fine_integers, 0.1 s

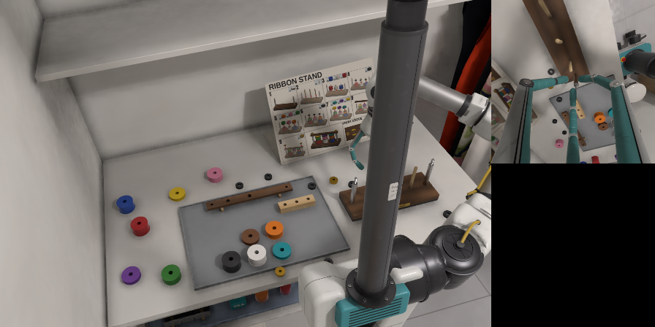R 484 -257 187, 0 0 -100, -60 80 0, 24, tips 0 -18 199, 16 10 200, -16 9 200. Base. Camera -339 273 1133, 70 -13 -70, -25 -97 -7
48391,-25742,18676,-9915,29761,41,2363,0,-1786,19926,1613,955,19990,-1564,898,19958,0,0,0

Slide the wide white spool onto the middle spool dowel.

47547,-22162,18447,-12998,28618,-41,2343,0,-1764,19881,1610,943,19996,-1505,928,19975,-4,1,-1
